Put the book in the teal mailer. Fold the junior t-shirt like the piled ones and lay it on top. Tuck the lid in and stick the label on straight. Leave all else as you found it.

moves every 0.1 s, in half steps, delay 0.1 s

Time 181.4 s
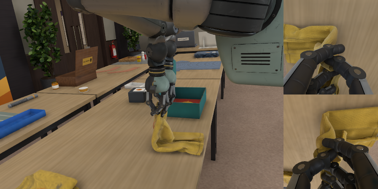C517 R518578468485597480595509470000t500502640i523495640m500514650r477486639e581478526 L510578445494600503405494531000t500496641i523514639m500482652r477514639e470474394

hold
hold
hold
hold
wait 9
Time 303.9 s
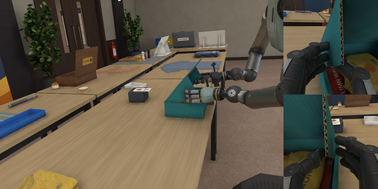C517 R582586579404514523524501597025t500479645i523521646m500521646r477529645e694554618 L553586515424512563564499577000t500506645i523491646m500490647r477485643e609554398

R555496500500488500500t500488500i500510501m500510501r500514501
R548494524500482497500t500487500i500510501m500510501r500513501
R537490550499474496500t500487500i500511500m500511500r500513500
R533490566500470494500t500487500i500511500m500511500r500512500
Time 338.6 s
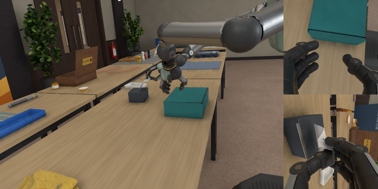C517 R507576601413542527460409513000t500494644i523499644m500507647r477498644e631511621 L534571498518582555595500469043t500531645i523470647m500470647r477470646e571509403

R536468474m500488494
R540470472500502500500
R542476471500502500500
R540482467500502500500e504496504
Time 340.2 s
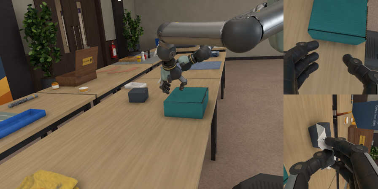C517 R538565571415542532461409516000t500494644i523499644m500507647r477498644e635513624 L534571498518582555595500469043t500531645i523470647m500470647r477470646e571509403

R543498461500504500500
R545500463
R542502463
R540504464
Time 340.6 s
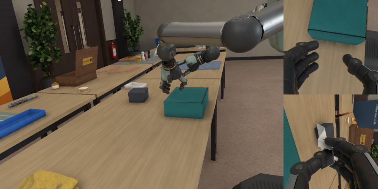C517 R547565562416543533461410516000t500494645i523499644m500507647r477498644e633517621 L534571498518582555595500469043t500531645i523470647m500470647r477470646e571509403

R542504465
R546504467500502500500
R546504467e489520480
R544502468
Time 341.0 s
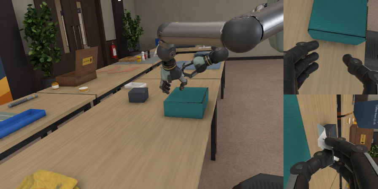C517 R555566555416542534461409516000t500494645i523499644m500507647r477498644e630518618 L534571498518582555595500469043t500531645i523470647m500470647r477470646e571509403

R537502475
R526504481
R513504490
R506500497
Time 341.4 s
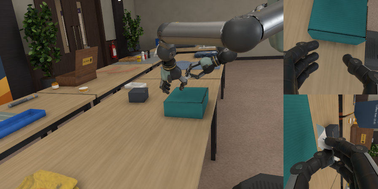C517 R563567549416543534461409516000t500494645i523499644m500507647r477498644e628520614 L534571498518582555595500469043t500531645i523470647m500470647r477470646e571509403

hold
hold
hold
R504502501 L501498504497506503500t500502500i500498500m500498500r500499500
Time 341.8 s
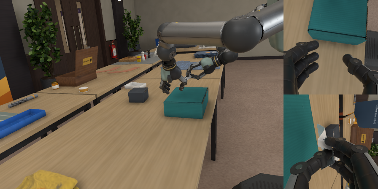C517 R563567548416543534461410517000t500494645i523499644m500507647r477498644e627521614 L534571498518582555595500469043t500531645i523470647m500470647r477470646e571509403

R504506501 L500498508497514506500t500506500i500495500m500495500r500495500e483488522
R501510501 L498496516496522510500t500509500i500491500m500492500r500492500e477476531
R501512501 L498494518494528511500t500511500i500489500m500489500r500489500e474472539
R504514501 L500496520494530511500t500512500i500489500m500488500r500488500e474468542
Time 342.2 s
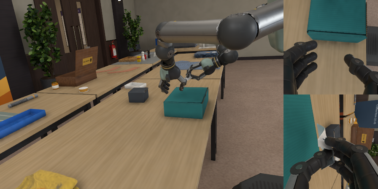C517 R563569548416543534461410517000t500494645i523499644m500507647r477498644e626520613 L534571500520584551591504458055t500537645i523464647m500464647r477464646e567505408

R504514501 L498498518493530513500t500512500i500489500m500488500r500488500e475466543
R503514503500502500500 L497496517494532514500t500512500i500488500m500489500r500488500e474462545
R501514504 L500496517496532513500t500512500i500488500m500489500r500489500e475462543
R503516503 L498496518493530513500t500511500i500490500m500491500r500491500e479462548
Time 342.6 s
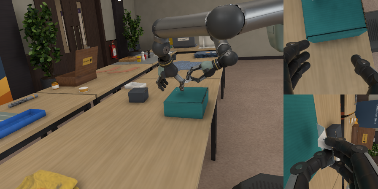C517 R563572548416542535461409517000t500494645i523499644m500507647r477498644e626520613 L533571503523587543580508440079t500549645i523452647m500452647r477452647e563499415

R501514501 L498494518493530513500t500507500e481464549
R503514500 L498496518493532513500e483464552
R503514500e494496494 L501498518493532513500e486462549
R503514500499500499500e500500497 L500496517494530511500e489464546
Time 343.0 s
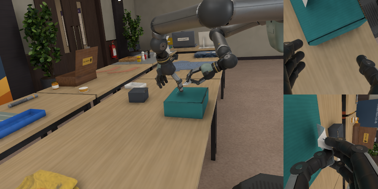C517 R563575549417542535461409517000t500494645i523499644m500507647r477498644e625520612 L532570507524591533562512423097t500558645i523443647m500443647r477443647e559491424

R504510499497500497500 L498494518496530513500e491468545
R507512499497500494500 L501500518494530514500
R506510500497500494500 L502498520493530513500
R506510500497500494500 L501496518493530513500e495476549
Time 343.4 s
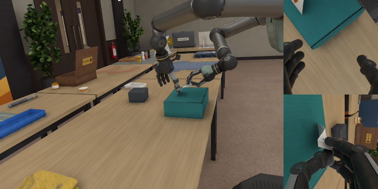C517 R564579548418545534459411518000t500494645i523499644m500507647r477498644e625522611 L532570510521595524542513410098t500559645i523443647m500443647r477443647e557484433

R506510497497500494500 L500496520494532514500e498466549
R506508497499500496500 L500496517496532513500e499470548
R507508499499500496500 L501498516494530511500
R506508500497498494500 L501498518493530513500
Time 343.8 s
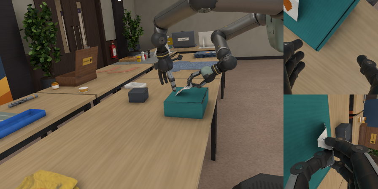C517 R564581548420549534455413520000t500494645i523499644m500507647r477498644e628525612 L531570514517597515518512402098t500559645i523442647m500443647r477443647e557478442

R506508500497500494500 L501496518493530513500
R508506500497500494500 L501494518496530513500
R509506497497500494500 L501496516496530513500
R507506496499500496500 L500496517493532513500
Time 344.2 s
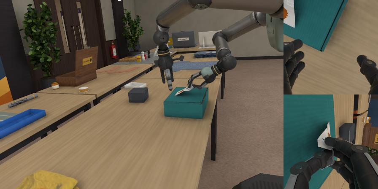C517 R566583548422553533451415521000t500494645i523499644m500507647r477498644e631528613 L530570518511599507495508400098t500559645i523442647m500443647r477443647e557475450

R507508499499500496500 L500498517493532513500
R507508499497500494500 L500498517494530511500
R507508499497500494500 L502500520496530510500
R507506499 L502502523497532508500
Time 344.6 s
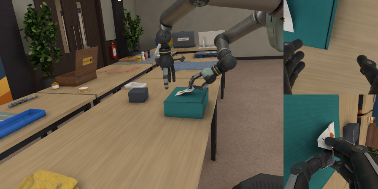C517 R567585548424557532448418523000t500494645i523499644m500507647r477498644e634532613 L530570521503600501471502404098t500559645i523442647m500443647r477443647e558472457

R504504499499500499500 L505504526500534506500
L505504528501534504500
L507504527500534503500
R503498500 L507504527500534503500
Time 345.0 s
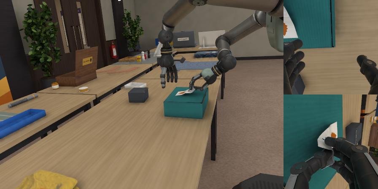C517 R567586548425559531446419524000t500494645i523499644m500507647r477498644e635534614 L530571527499600500449499414098t500559645i523442647m500443647r477443647e559471463

L505504528500534503500
L504504527499532504500
L502504528499532504500
L504504530500534503500
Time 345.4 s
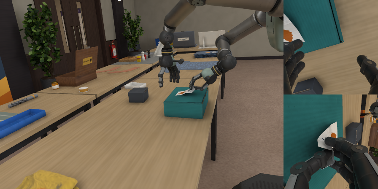C517 R567586548425559531446419524000t500494645i523499644m500507647r477498644e635534614 L531572533497600500429497430098t500559645i523442647m500443647r477443647e561471469

L505504528500534503500
L508506526500532503500
L508506526500534503500
L505502526500534503500
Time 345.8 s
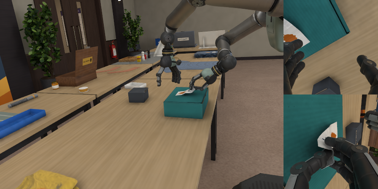C517 R567586548425559531446419524000t500494645i523499644m500507647r477498644e635534614 L532573540495600500414496450098t500559645i523442647m500443647r477443647e562471475

L504500527500534503500
L505502526500532503500
L507506524500532503500
L505506526500534503500
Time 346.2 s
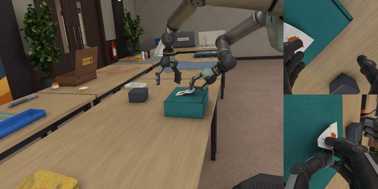C517 R568586548425559531446419524000t500494645i523499644m500507647r477498644e635534614 L532574545493600501404494473098t500559645i523442647m500443647r477443647e564471480

L504506527500534503500
L502508528500532503500
L502512528499534504500e511518528
L502512528499534504500e511524531
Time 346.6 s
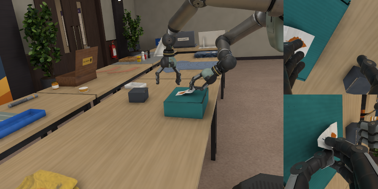C517 R568586548425559531446419524000t500494645i523499644m500507647r477498644e635534614 L533576552492600503400492498098t500559645i523442647m500443647r477443647e567472486

L502512528499532504500e512520530
L499514528499532504500e514522531
L498514527499532504500e512528530
L500512520499526504500e508524520
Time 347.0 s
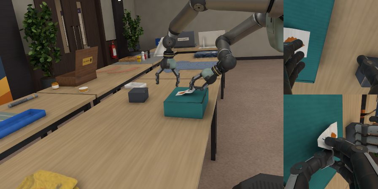C517 R568586548425559531446419524000t500494645i523499644m500507647r477498644e636534614 L533579558490599504403489523098t500559645i523442647m500443647r477443647e569476492

L504508513500520503500e507516516
L501502504e504512510
hold
hold
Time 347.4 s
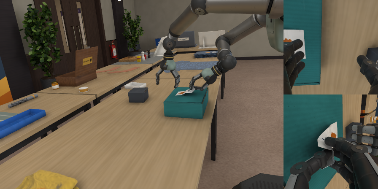C517 R568586548425559531446419524000t500494645i523499644m500507647r477498644e636534614 L532582562489599504408488538098t500559645i523442647m500443647r477443647e570479495

hold
hold
hold
L503498494
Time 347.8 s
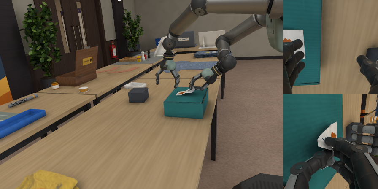C517 R568586548425559531446419524000t500494645i523499644m500507647r477498644e636534614 L532582562489599505408488537098t500559645i523442647m500443647r477443647e570479495

R501500496
hold
L501498496
R501498499
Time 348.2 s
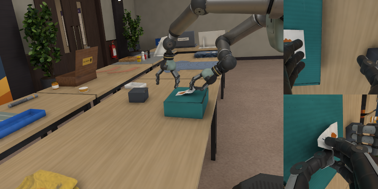C517 R568587548425559531446419524000t500494645i523499644m500507647r477498644e635534614 L533582561489599505408488537098t500559645i523442647m500443647r477443647e570479495

hold
hold
L503502497
L506506497
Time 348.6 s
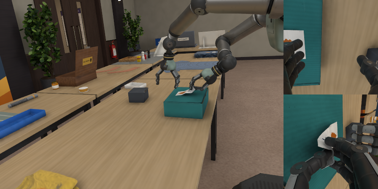C517 R568586548425559531446419524000t500494645i523499644m500507647r477498644e635534614 L532582561489599505408488537098t500559645i523442647m500443647r477443647e570479494

L507512496
L507514493
L506514492
L506514494
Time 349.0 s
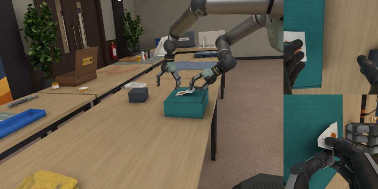C517 R568586548425559531446419524000t500494645i523499644m500507647r477498644e635534614 L533585561489599505408488537098t500559645i523442647m500443647r477443647e569480494

L504516496500502500500
L504516496
L506516497
L506516497e500522503
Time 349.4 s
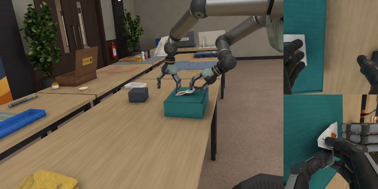C517 R568586548425559531446419524000t500494645i523499644m500507647r477498644e635534614 L534588560489599505408488538098t500559645i523442647m500443647r477443647e569482494

Re506504500 L503512497e499524501
L503506497e497516500
Le501508504
hold
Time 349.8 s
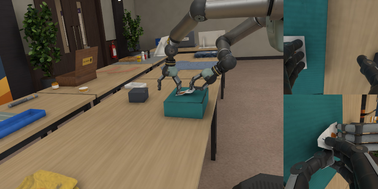C517 R568587548425559531446419524000t500494645i523499644m500507647r477498644e636535613 L535591560489599505408488538098t500559645i523442647m500443647r477443647e569485494

L501496499
hold
hold
L501500496
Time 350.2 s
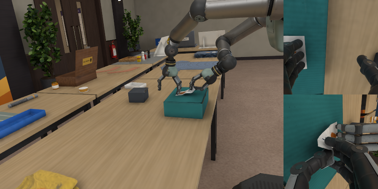C517 R568586548425559531446419524000t500494645i523499644m500507647r477498644e636534613 L535591560489599505408488538098t500559645i523442647m500443647r477443647e569486494

L501502496
L503504497
hold
hold
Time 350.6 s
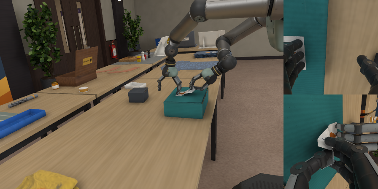C517 R568586548425559531446419524000t500494645i523499644m500507647r477498644e636534613 L534591560489599505408488538098t500559645i523442647m500443647r477443647e569486494

R500498497t500503499i500499500m500492497r500499500
R500496497t500501500i500499500m500499500r500499500 L503502497
R500494497t500499500i500501500m500501500r500501500 Li500500499m500499499
Rt500499500i500502500r500502500
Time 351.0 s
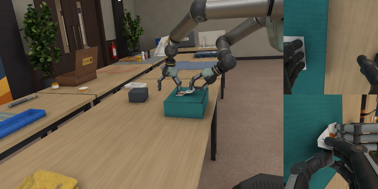C517 R567586548425559531446419524000t500494645i523498645m500508648r477498644e636535613 L535591560489599504408488538098t500559645i523443647m500443647r477443647e569486494

R504496496t500498500m500501499
R507496493i500502500r500502500 Lm500498500
R510496493t500495499i500505500m500504500r500505500
R511498492500500497500t500492499i500511501m500507500r500512501 Li500500501
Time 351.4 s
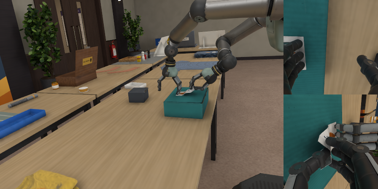C517 R568586547425559531446419524001t500491646i523501644m500509647r477500644e636535613 L535591560489599505408488538099t500559645i523443646m500442646r477442647e569486494

R516498490t500488499i500514502m500509500r500515502
R520498489t500485498i500515502m500510499r500516502
R521498491t500483498i500515501m500511499r500515501 Li500501500m500501500
R520498492499500499500t500485499
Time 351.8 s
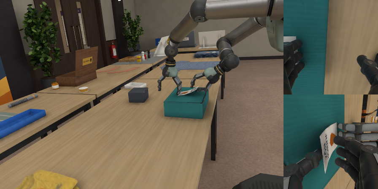C517 R571586545426560531445420524024t500478644i523516646m500519647r477516646e637537613 L535591560489599505408488538100t500559645i523442647m500441646r477442647e569486494

R517498492t500489499m500504500e501502501
R519498493 L501500499
R520494492t500498500
R523492492500500497500t500501500
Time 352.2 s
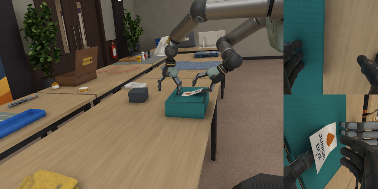C517 R575585544426560531445420524042t500465643i523524646m500525646r477524646e636536613 L535592560489599505408488538099t500559645i523442646m500442646r477442646e569486494

R523494492t500503500
R523496492t500505501 Li500502501
R520494492t500505501
R516496493499500499500t500505501
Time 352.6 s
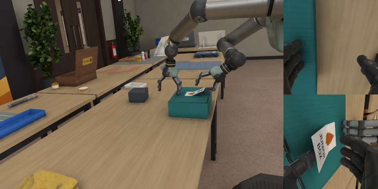C517 R579584543427561531444421524039t500468644i523524646m500525646r477524646e637538612 L535592560489599505408488538099t500559645i523441646m500442646r477442647e569486494

Rt500505500
Rt500504500 Li500503500
Rt500504500
hold
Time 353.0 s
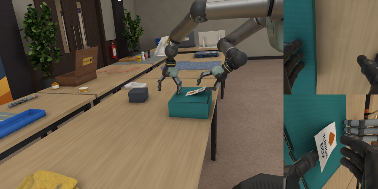C517 R580584543427562530443421525034t500473645i523524646m500525646r477524646e638538612 L535592560489599504408488538099t500559645i523442647m500442646r477442647e569486494

hold
hold
Rt500500501
hold
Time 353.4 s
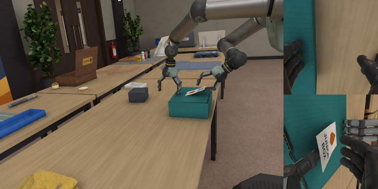C517 R580584543427562530443421525032t500475645i523524646m500525646r477524646e638538612 L535592560489599505408488538099t500559645i523443646m500442646r477442647e569486494

R499500499 Li500501501
R496500499t500499500
R493500501
R491500503
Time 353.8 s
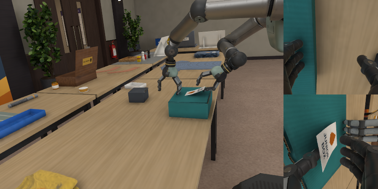C517 R580584543427562530443421525033t500475645i523524646m500525646r477524646e638538612 L535592560489599505408488538099t500559645i523443647m500442646r477442647e569486494

R490500504t500499500
R489500503t500499500
R490500501
R493498501
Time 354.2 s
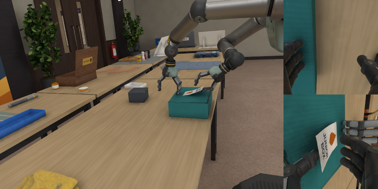C517 R577585544427562530443421525034t500474645i523524646m500525646r477524646e638538613 L535591560489599504408488538099t500559645i523443647m500442646r477442647e569486494

R491498503
R489498503
R491498503 Li500500499
R494498503t500499499
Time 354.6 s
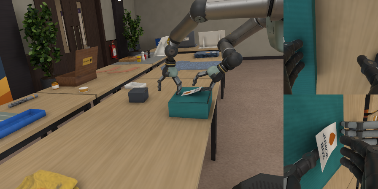C517 R575584545427562530443421525034t500473645i523524646m500525646r477524646e639538613 L535591560489599504408488538099t500559645i523443647m500442646r477442647e569486494

hold
hold
Li500499500
hold
hold
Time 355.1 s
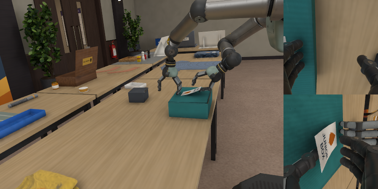C517 R574584545427562530443421525035t500473644i523524646m500525646r477524646e639538613 L535592560489599505408488538099t500559645i523443646m500442646r477442647e569486494

Rt500501500 L503492497
L503486497
L507480496
L513476493
L517478492
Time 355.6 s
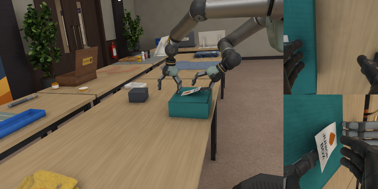C517 R574584545427562530443421525034t500473644i523524646m500525646r477524646e639538613 L536589560489599505408488538099t500559645i523443646m500442646r477442647e568483492

Rt500500501 L520482492
L524490491
L526498486
L524504488
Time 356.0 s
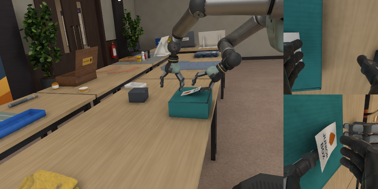C517 R574584545427562530443421525034t500473645i523524646m500525646r477524646e639538613 L539586559489599505408488538099t500559645i523443646m500442646r477442647e567481490

Rt500501500 L521508491
L516512493
L509512495
L504512496
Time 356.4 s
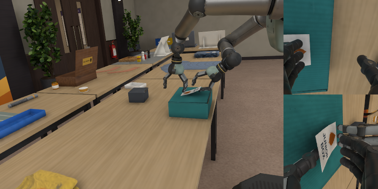C517 R574584545427562530443421525034t500474645i523524646m500525646r477524646e639538613 L543588557489599505408488538099t500559645i523443646m500442646r477442647e566481488

L503512497
L501512499
L501512499
L501510499
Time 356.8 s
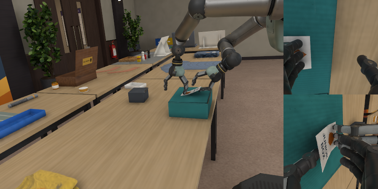C517 R574584545427562530443421525033t500474645i523524646m500525646r477524646e639538613 L544591556489599505408488538099t500559645i523443646m500442646r477442647e566483488

L501510499
Li500500501
Lm500501501
Rt500500499
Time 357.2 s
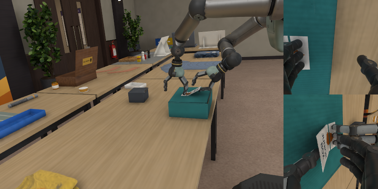C517 R574584545427562530443421525034t500474645i523524646m500525646r477524646e639538613 L544592557490599504408489538100t500559645i523442646m500442646r477442646e566484489

L503508497i500501501m500502501
hold
Rt500498499i500502500m500502500r500503500
Rt500493500i500506500m500505500r500506500
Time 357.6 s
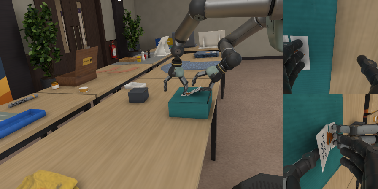C517 R574584545427562530443421525034t500473645i523524646m500525646r477524646e639538613 L544592557490599504408490538099t500559645i523443647m500442647r477442647e566484489

R503498497t500491500i500507500m500507500r500507500
Rt500491500
hold
hold
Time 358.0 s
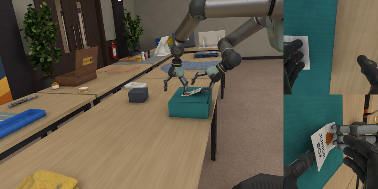C517 R574584545427562530444421525049t500465645i523531646m500531646r477531646e639538613 L544592557490599504408490538099t500559645i523443647m500442647r477443647e566484489

Rt500499500 Lm500502500
R503498497t500502500
R504498499t500503500
R504500499t500503500
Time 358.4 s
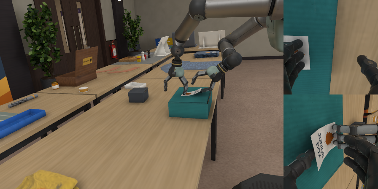C517 R575584545427562530443421525051t500464645i523531646m500532646r477531646e639538613 L544592556490599504408490538098t500559645i523443647m500443647r477443647e566484489

R504500499
Lm500499500
hold
R501498499
